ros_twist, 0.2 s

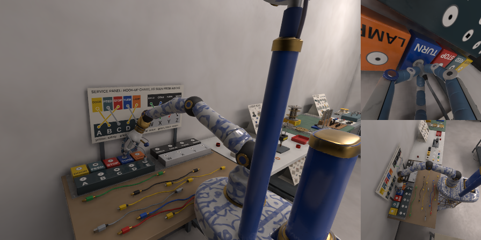R 703 235 75, 15 49 -86, 0 87 50, 11, tips 0 -10 144, 14 7 147, -13 7 147. Base. Camera -284 596 611, 76 -58 -30, -59 -81 6

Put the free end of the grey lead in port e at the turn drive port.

twist: {linear: {x: 0.002, y: 0.005, z: 0.031}, angular: {x: 0.07, y: 0.26, z: 0.13}}
gripper: {position: 0.014}
thumb: {thumb_x: 0.000, thumb_y: -0.011, thumb_z: 0.005}
index: {index_x: 0.006, index_y: 0.005, index_z: -0.004}
middle: {middle_x: -0.007, middle_y: 0.000, middle_z: 0.002}
cmd_vel: {linear: {x: 0.000, y: 0.000}, angular: {z: 0.00}}
